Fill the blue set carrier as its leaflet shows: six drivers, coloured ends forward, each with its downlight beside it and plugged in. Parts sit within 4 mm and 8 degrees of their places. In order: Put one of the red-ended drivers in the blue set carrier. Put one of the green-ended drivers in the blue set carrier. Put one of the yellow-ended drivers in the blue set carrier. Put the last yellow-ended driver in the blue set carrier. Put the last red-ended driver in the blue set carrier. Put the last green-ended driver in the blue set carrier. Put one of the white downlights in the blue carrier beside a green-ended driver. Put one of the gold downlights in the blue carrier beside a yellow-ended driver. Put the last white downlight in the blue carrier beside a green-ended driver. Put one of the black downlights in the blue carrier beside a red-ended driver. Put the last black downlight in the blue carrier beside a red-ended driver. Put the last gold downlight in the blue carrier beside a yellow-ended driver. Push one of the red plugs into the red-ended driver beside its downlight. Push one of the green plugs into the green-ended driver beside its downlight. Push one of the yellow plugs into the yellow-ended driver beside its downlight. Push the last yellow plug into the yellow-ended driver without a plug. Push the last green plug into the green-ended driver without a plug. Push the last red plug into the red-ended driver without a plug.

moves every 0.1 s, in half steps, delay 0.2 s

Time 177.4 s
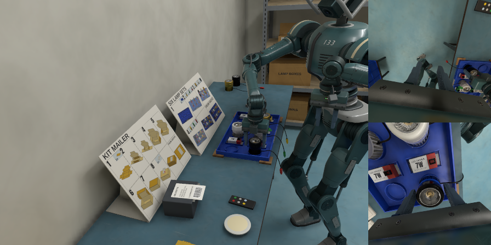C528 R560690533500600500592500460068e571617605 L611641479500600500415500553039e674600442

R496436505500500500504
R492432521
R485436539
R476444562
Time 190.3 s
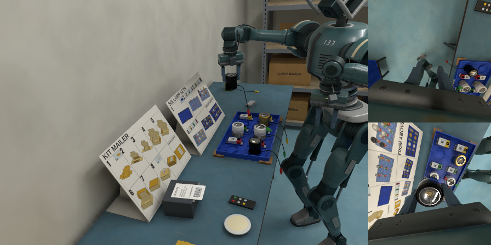C528 R541628579500600501599500512058e566589648 L611641479500600500415500553039e674600442

R505506426498498501500
R512506431
R519508433
R523508436500500500500
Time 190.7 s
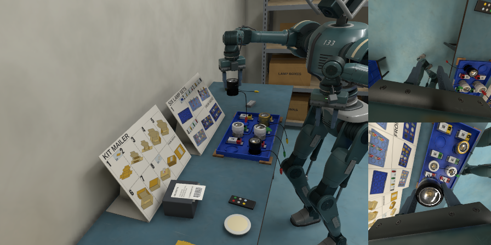C528 R542630563500600500599500514058e564589634 L611641479500600500415500553039e674600442

R523510436
R522508438
R522508438
R520508443
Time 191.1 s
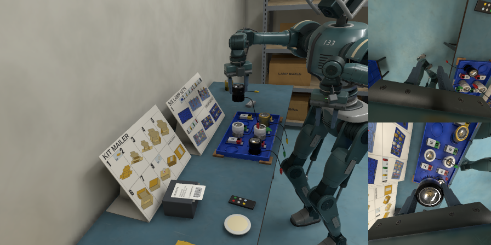C528 R546631551500600500599500514058e565589625 L611641479500600500415500553039e674600442

R518508453
R515508461
R511506470
R508502479
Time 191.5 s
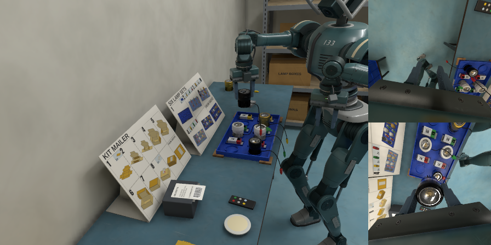C528 R550633539500600500599500514058e567590612 L611641479500600500415500553039e674600442

R506500487
hold
hold
hold
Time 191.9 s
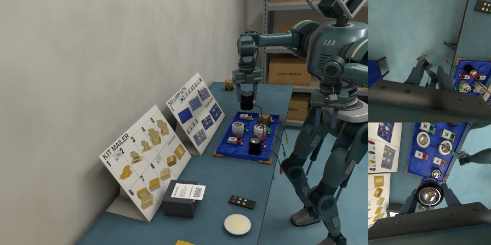C528 R552634536500600500599500514058e568590609 L611641479500600500415500553039e674600442

hold
hold
hold
R500504500
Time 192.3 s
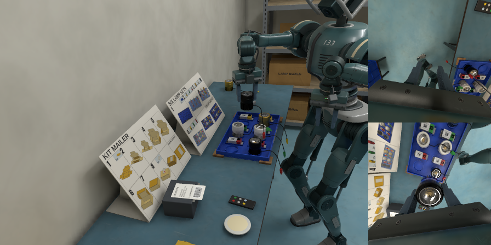C528 R552634536500600500599500514058e568590609 L611641479500600500415500553039e674600442

R500510500500498500500
R501518498
R501524498
R502530499500498500500
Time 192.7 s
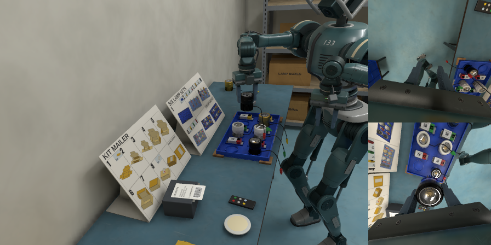C528 R552636536500600500599500515058e567591609 L611641479500600500415500553039e674600442

R502530501
R499530502500498500500
R498528501
R491524504500498500500
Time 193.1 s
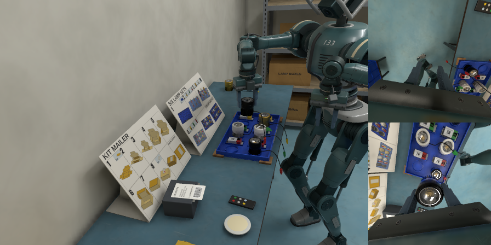C528 R552642536500600500599500516058e567594609 L611641479500600500415500553039e674600442

R484518506
R478514510
R474512511
R474512511
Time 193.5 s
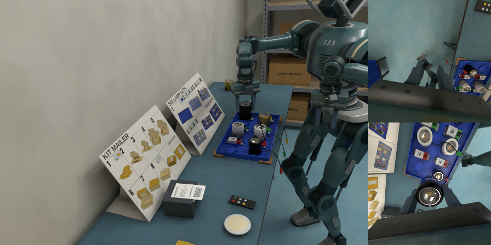C528 R549647537500600500599500517058e567596610 L611641479500600500415500553039e674600442

R474512511
R474514511
R476516512
R476518510
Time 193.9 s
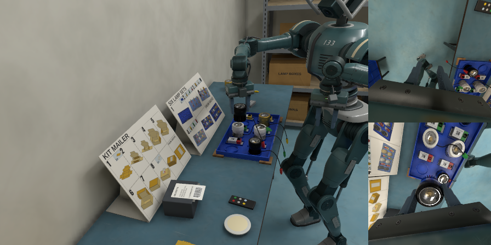C528 R544649539500600500599500517058e567597611 L611641479500600500415500553039e674600442

R479518508
R479520508
R479522508
R481522509
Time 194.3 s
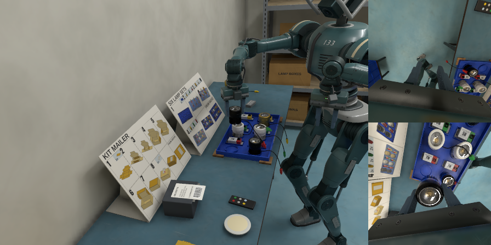C528 R539653541500600500599500517058e566599611 L611641479500600500415500553039e674600442

R481522507
R481524507
R483524508
R484524506
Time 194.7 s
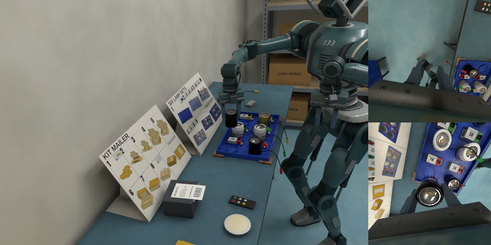C528 R534659543500600500599500517058e567602611 L611641479500600500415500553039e674600442

R484524506
R486526504
R488528505
R488528505
